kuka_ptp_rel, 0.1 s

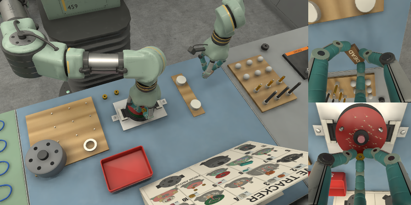R joints 96 0 -95 73 -117 105 159, 523 70 61, 0 0 -100, 49 87 0, 14, tips 0 -14 146, 14 9 147, -12 8 146. L joints 99 63 -95 108 -122 112 -151, 454 357 80, 0 0 -100, -94 -35 -1, 27, tips 0 7 146, 27 -12 148, -26 -11 148. Torso joints 254. Base. Camera 845 -93 721, -44 27 -86, 40 91 8

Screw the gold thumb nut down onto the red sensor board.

R: PTP_REL {A1 0.65, A2 -0.12, A3 -0.47, A4 -0.20, A5 0.95, A6 -0.30, A7 -5.98}
R: GRIP(17.8)
R: SET_thumb({thumb_x 0.0, thumb_y -1.4, thumb_z 0.1})
R: SET_index({index_x 1.0, index_y 0.8, index_z 0.2})
R: SET_middle({middle_x -1.2, middle_y 1.2, middle_z 0.1})
L: GRIP(11.4)
